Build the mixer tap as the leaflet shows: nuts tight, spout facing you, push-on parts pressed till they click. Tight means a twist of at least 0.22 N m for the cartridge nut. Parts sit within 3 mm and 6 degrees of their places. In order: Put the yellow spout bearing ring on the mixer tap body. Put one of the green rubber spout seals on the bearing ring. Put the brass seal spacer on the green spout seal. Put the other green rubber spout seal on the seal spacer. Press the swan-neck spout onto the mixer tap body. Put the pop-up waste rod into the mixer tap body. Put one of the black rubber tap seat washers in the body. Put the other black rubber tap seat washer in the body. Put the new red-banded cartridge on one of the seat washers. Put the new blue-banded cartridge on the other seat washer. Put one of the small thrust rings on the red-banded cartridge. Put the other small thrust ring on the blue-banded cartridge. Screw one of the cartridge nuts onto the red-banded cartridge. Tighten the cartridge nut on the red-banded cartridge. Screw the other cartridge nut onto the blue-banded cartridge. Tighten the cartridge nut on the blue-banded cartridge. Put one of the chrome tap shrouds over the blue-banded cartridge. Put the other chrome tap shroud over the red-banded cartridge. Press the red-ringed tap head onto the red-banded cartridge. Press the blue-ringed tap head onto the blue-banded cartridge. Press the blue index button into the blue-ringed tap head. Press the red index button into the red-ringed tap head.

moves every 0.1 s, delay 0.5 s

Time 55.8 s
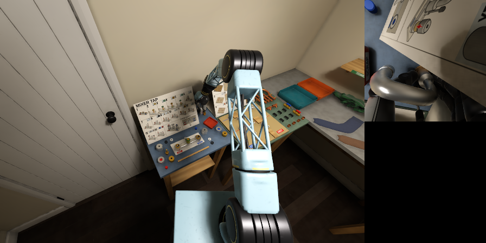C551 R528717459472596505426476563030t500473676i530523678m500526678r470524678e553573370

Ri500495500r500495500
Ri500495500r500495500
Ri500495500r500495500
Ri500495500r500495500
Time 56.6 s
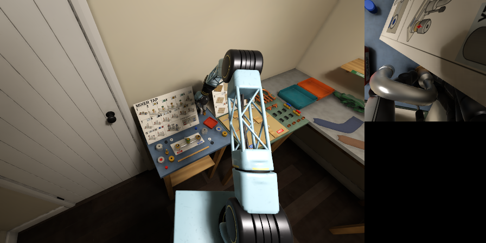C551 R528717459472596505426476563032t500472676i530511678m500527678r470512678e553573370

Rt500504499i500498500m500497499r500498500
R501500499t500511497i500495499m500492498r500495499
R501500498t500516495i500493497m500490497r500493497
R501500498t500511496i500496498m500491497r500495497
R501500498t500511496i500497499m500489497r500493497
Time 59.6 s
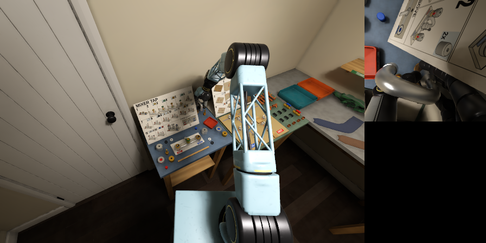C551 R529706457472596505426476563025t500479675i530495673m500528679r470498675e553565366

R504487450498500500500
R490492443498499499500
R478497441499497499500t500517493i500499500m500477492
R473500441499497499500
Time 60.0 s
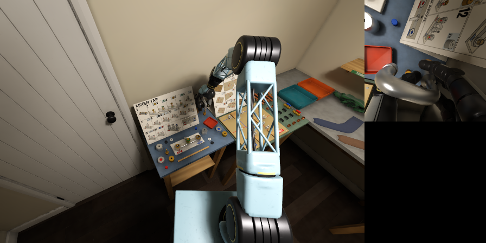C551 R539696449470595504430475567025t500479675i530494673m500528679r470499676e558556360

R472501443498497499500
R470501444498497499500
R470501443499497499500
R470501443499497499500e485482479
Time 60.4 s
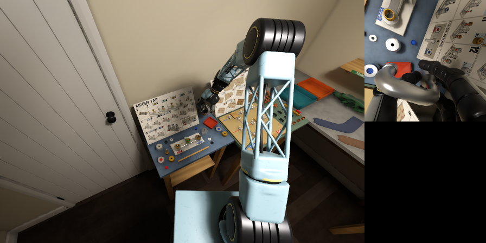C551 R535693428471596503429476566025t500479675i530494673m500528679r470499676e559542348

R472503445498497499500e485486483
R473506449498497500500e488490488
R480508459499498500500
R487508470499499500500
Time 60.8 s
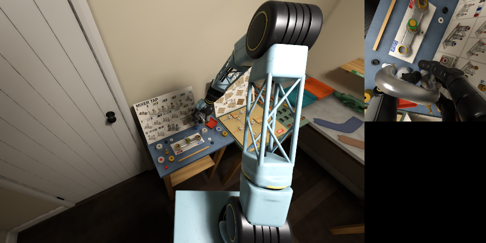C551 R523694405472596501426477563025t500480675i530493673m500528679r470499676e555533339

R492509484499499500500
R496510493
R499507498
Rm500476492r500501501
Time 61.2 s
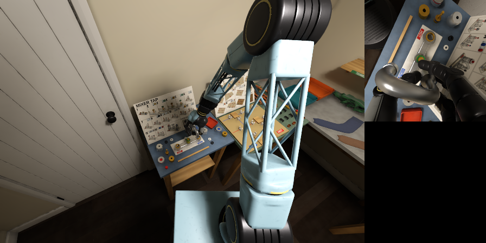C551 R513697384473596500424479561025t500480675i530493673m500528679r470498676e550528333

R500500500
hold
hold
hold
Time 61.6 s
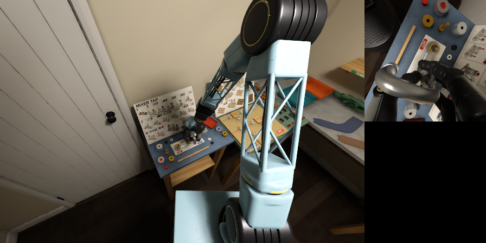C551 R511700379473596499423479560025t500480675i530493673m500528679r470498676e550529335

R500502500500500499500
R499505501500500498500
R498507501
R499507501
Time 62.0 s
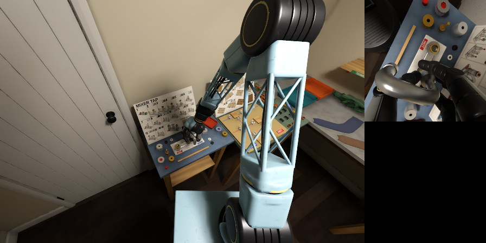C551 R510701379473596499423479560025t500480675i530493673m500528679r470498676e550530335

R500507500
R500506500
R500504500m500475491r500502501
hold
hold
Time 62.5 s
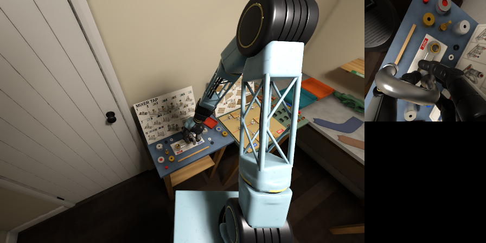C551 R510703380474597498423481560025t500480675i530493673m500528679r470498676e548531337

hold
hold
R500505500501500500500
R499510500
